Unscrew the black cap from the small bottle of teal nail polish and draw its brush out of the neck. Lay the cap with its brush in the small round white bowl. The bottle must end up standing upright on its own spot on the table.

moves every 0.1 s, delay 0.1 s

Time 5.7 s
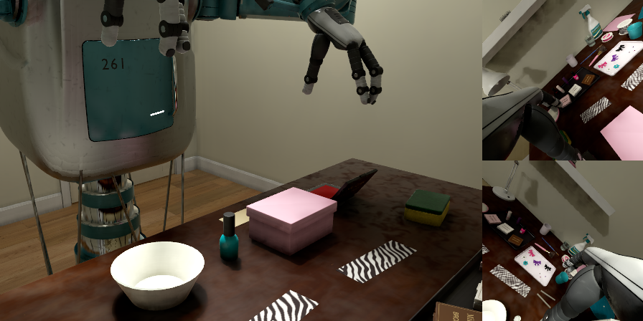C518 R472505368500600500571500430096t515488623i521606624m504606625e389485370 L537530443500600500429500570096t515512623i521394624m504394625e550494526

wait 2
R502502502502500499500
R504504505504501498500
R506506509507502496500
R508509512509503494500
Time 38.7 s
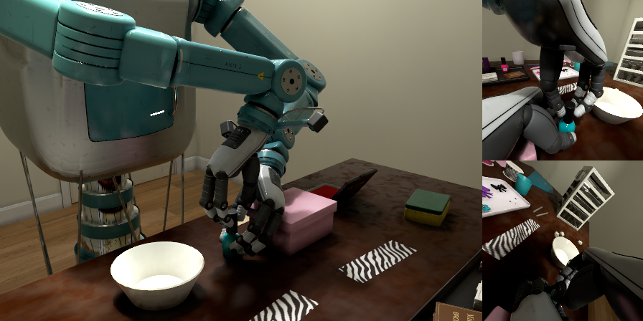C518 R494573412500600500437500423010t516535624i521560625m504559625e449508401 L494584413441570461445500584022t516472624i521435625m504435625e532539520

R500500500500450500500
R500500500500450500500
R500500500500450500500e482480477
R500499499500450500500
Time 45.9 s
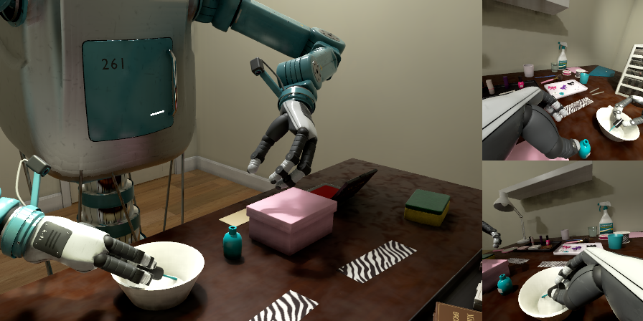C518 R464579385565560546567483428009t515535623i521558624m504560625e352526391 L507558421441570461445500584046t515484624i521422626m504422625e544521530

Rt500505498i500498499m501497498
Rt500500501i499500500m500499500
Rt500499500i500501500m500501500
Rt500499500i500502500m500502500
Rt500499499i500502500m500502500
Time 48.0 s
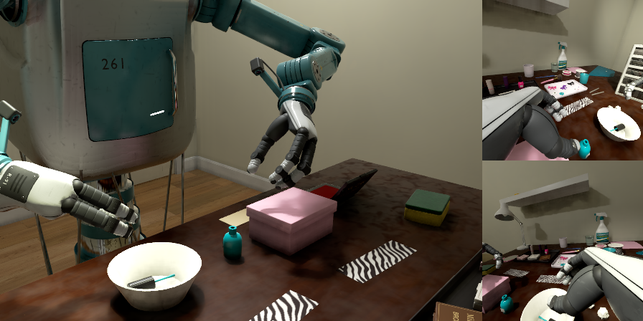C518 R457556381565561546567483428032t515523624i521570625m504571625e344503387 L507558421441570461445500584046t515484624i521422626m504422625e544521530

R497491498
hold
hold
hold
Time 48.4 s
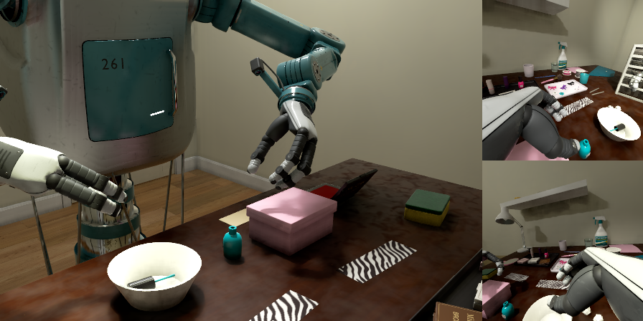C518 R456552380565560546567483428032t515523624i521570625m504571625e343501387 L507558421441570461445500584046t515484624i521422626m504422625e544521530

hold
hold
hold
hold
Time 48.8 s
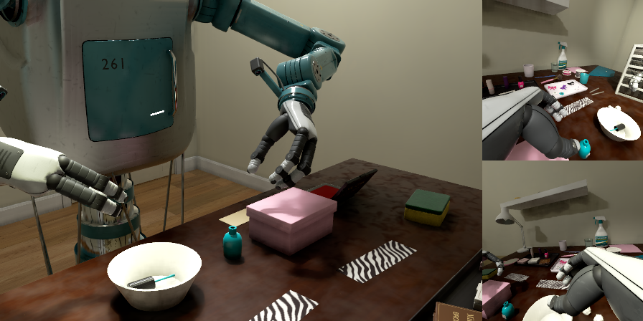C518 R456552380565560546567483428032t515523624i521570625m504571625e344501387 L507558421441570461445500584046t515484624i521422626m504422625e544521530

hold
hold
hold
hold
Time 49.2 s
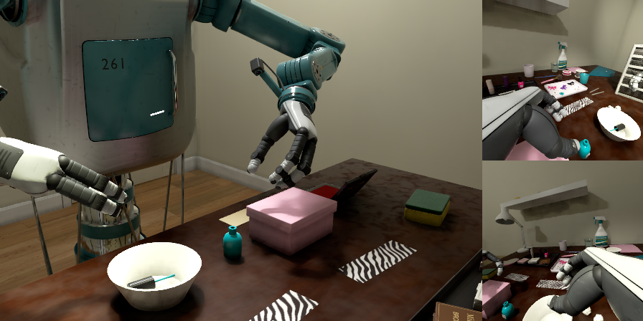C518 R456552380565560546567483428032t515523624i521570625m504571625e344501387 L507558421441570461445500584046t515484624i521422626m504422625e544521530

done
